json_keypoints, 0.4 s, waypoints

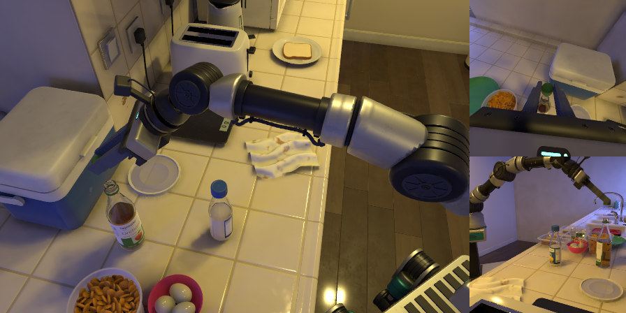R 619 -616 311, 62 -42 -66, -56 -83 0, 30. Camera 639 -72 853, -34 -57 -75, -86 52 -1
{"arm": {"points": [544.2, -565.7, 390.7, 633.1, -595.1, 311.5, 604.7, -636.9, 311.4]}}

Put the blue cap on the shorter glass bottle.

{"arm": {"points": [544.1, -567.3, 356.9, 623.8, -609.0, 276.9, 612.6, -625.6, 276.9]}}
